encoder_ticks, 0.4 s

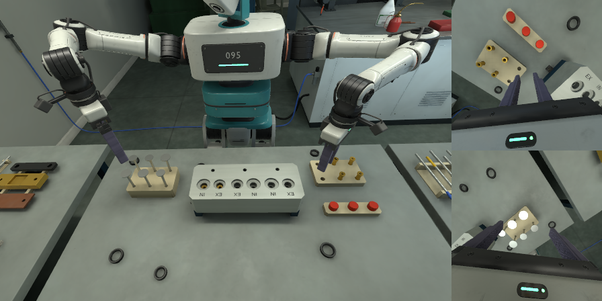R joints 135 64 -125 105 -71 92 -100, 419 -356 226, 0 0 -100, -71 -71 0, 128. L joints 107 69 -106 121 -85 86 -78, 381 301 128, 0 -1 -100, 78 -63 1, 35. Torso joints 346. Base. Camera 861 58 664, -70 -11 -71, -9 99 -7
3585,2780,626,3240,1245,3095,909,128,3263,2829,840,3422,1081,3027,1161,35,346,0,0,2048

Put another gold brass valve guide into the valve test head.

3585,2779,626,3239,1245,3096,909,128,3219,2972,820,3416,1014,3010,1022,35,346,0,0,2048
